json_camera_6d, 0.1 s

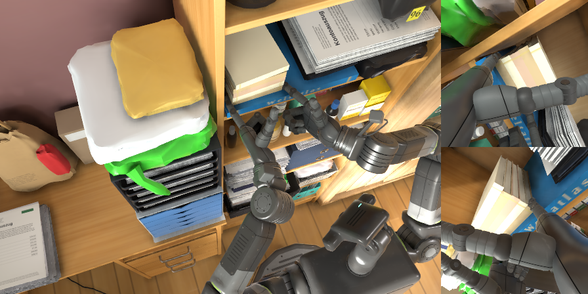R 124 -58 870, -99 12 -9, -14 -80 58, 75, tips 114 6 68, 29 151 86, 5 41 64, -10 37 58, -21 38 54. L 115 -88 886, 51 -82 26, 84 40 -36, 73, tips 114 -6 68, 28 -148 91, 5 -40 64, -10 -38 59, -21 -38 55. Camera 2215, 0 -39 -92
{"right": {"position": [0.124, -0.058, 0.870], "rotation": [0.001, -0.584, -0.811, -0.145, -0.803, 0.578], "gripper": 0.075, "thumb": [0.114, 0.006, 0.068], "index": [0.029, 0.151, 0.086], "middle": [0.005, 0.041, 0.064], "ring": [-0.010, 0.037, 0.058], "little": [-0.021, 0.038, 0.054]}, "left": {"position": [0.115, -0.088, 0.886], "rotation": [-0.192, -0.407, -0.893, 0.839, 0.404, -0.365], "gripper": 0.073, "thumb": [0.114, -0.006, 0.068], "index": [0.028, -0.148, 0.091], "middle": [0.005, -0.040, 0.064], "ring": [-0.010, -0.038, 0.059], "little": [-0.021, -0.038, 0.055]}}

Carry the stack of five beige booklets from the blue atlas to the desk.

{"right": {"position": [0.130, -0.029, 0.857], "rotation": [-0.003, -0.582, -0.813, -0.169, -0.801, 0.574], "gripper": 0.073, "thumb": [0.114, 0.006, 0.068], "index": [0.025, 0.145, 0.095], "middle": [0.005, 0.041, 0.064], "ring": [-0.010, 0.037, 0.058], "little": [-0.020, 0.037, 0.055]}, "left": {"position": [0.129, -0.068, 0.878], "rotation": [-0.193, -0.409, -0.892, 0.830, 0.417, -0.370], "gripper": 0.057, "thumb": [0.115, -0.006, 0.068], "index": [0.021, -0.136, 0.103], "middle": [0.005, -0.040, 0.064], "ring": [-0.010, -0.038, 0.059], "little": [-0.021, -0.038, 0.054]}}
